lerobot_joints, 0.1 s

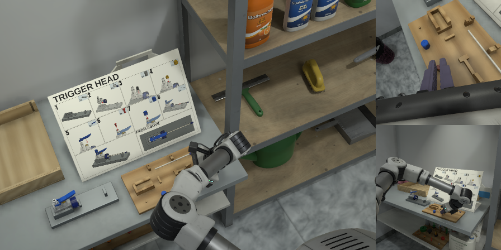R joints -56 107 111 105 109 102 -140, 719 233 37, -4 73 -68, 100 5 0, 8. Torso joints 555. Base. Camera -91 262 1422, 59 -4 -80, -12 -99 -4
{"j1.pos": -56.1, "j2.pos": 107.0, "j3.pos": 111.0, "j4.pos": 104.9, "j5.pos": 109.1, "j6.pos": 102.0, "j7.pos": -139.6, "grip.pos": 7, "t1.pos": 555.1, "forward.pos": 0.0, "left.pos": 0.0, "turn_left.pos": 0.0}

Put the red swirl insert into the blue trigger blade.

{"j1.pos": -56.6, "j2.pos": 107.9, "j3.pos": 110.1, "j4.pos": 104.8, "j5.pos": 108.2, "j6.pos": 102.4, "j7.pos": -139.0, "grip.pos": 5, "t1.pos": 555.2, "forward.pos": 0.0, "left.pos": 0.0, "turn_left.pos": 0.0}
